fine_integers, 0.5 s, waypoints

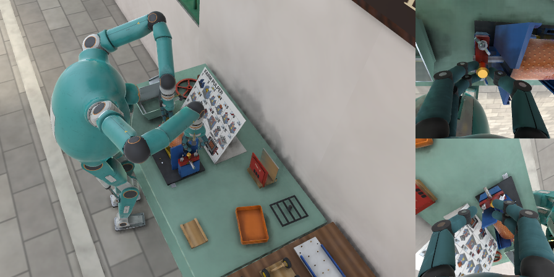R 376 -363 263, 0 0 -100, -96 27 0, 26, tips 0 -22 146, 12 22 147, -12 21 147. L 312 -92 167, -5 -8 -100, 19 -98 7, 11, tips 0 13 145, 12 -18 146, -12 -12 146. Base. Camera 97 -1354 1581, 20 60 -77, 96 -28 4
37592,-36340,26322,-18960,25025,15,2636,0,-2226,14565,1152,2151,14655,-1151,2089,14669,31207,-9203,16704,30546,2928,-905,1111,0,1303,14537,1152,-1807,14649,-1151,-1228,14577,0,0,0

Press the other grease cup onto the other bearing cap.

37620,-36283,26328,-18964,25027,12,2672,0,-2229,14560,1151,2182,14661,-1152,2099,14664,31177,-9141,15912,30547,2930,-776,0,0,371,14187,1152,-807,14249,-1151,-649,14370,6,10,0
